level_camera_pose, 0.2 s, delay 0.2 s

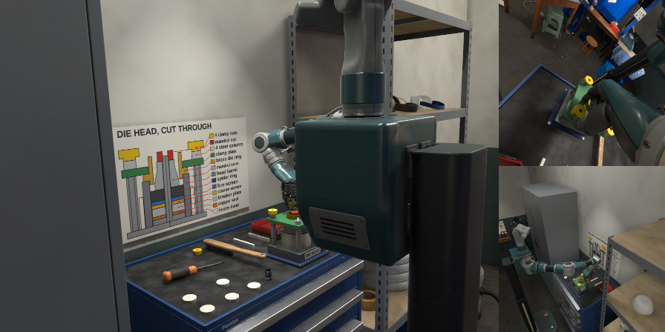R 131 341 1293, 0 100 0, 68 0 -73, 15, tips 15 25 124, 16 67 125, 6 43 74, -10 40 66, -22 39 60. Base. Camera 496, -1 16 99, 100 4 0
R533585573500600500568500427015t500500500i500500500m500500500r500500500l500500500 B500500500

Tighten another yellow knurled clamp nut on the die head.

R533585573500600500540500408000t502523493i503477492m500500495r500500495l501500496
